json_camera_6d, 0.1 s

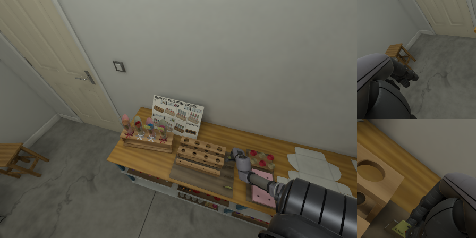R 389 275 997, 2 57 82, 30 -79 54, 0, tips 15 39 125, 21 52 126, 5 52 125, -11 41 63, -27 38 56. L -475 528 464, 0 62 79, 74 53 -41, 96, tips 15 12 123, 26 -105 124, 5 -106 125, -16 -106 122, -40 -102 103. Base. Head -48 52. Camera 1024, 0 -61 -79
{"right": {"position": [0.389, 0.275, 0.997], "rotation": [-0.954, -0.237, 0.183, 0.299, -0.787, 0.540], "gripper": 0.000, "thumb": [0.015, 0.039, 0.125], "index": [0.021, 0.052, 0.126], "middle": [0.005, 0.052, 0.125], "ring": [-0.011, 0.041, 0.063], "little": [-0.027, 0.038, 0.056]}, "left": {"position": [-0.475, 0.528, 0.464], "rotation": [0.668, -0.587, 0.458, 0.744, 0.527, -0.411], "gripper": 0.096, "thumb": [0.015, 0.012, 0.123], "index": [0.026, -0.105, 0.124], "middle": [0.005, -0.106, 0.125], "ring": [-0.016, -0.106, 0.122], "little": [-0.040, -0.102, 0.103]}, "base": [0.000, 0.000, 0.000], "head": [-0.839, 0.908]}

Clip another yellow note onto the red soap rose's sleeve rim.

{"right": {"position": [0.389, 0.275, 0.997], "rotation": [-0.954, -0.237, 0.183, 0.299, -0.787, 0.540], "gripper": 0.000, "thumb": [0.015, 0.042, 0.124], "index": [0.021, 0.049, 0.125], "middle": [0.005, 0.050, 0.125], "ring": [-0.011, 0.041, 0.063], "little": [-0.027, 0.038, 0.056]}, "left": {"position": [-0.475, 0.528, 0.464], "rotation": [0.668, -0.587, 0.458, 0.745, 0.526, -0.411], "gripper": 0.096, "thumb": [0.015, 0.012, 0.123], "index": [0.026, -0.105, 0.124], "middle": [0.005, -0.106, 0.125], "ring": [-0.016, -0.106, 0.122], "little": [-0.040, -0.102, 0.103]}, "base": [0.000, 0.000, 0.000], "head": [-0.838, 0.908]}
